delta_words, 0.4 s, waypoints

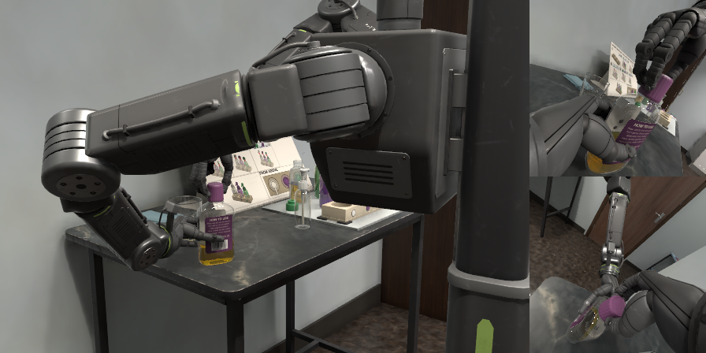R -101 245 1059, 1 100 2, -84 2 -53, 25, tips 12 20 104, 20 58 105, 4 57 104, -8 35 50, -18 34 46. L -106 335 1061, 87 30 39, 38 12 -92, 38, tips 14 -11 105, 18 -62 106, 3 -61 106, -11 -61 102, -23 -57 91. Base. Camera 397, 0 20 98, 100 1 0

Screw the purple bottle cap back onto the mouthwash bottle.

R left 2 up 2 cw 35 tipleft 1 close 14t504512498i499492499m501495499r500500498l500501498 L down 1 away 1 tipaway 0 close 15t500474495i499511498m500507498r501503500l500501500 B500500500
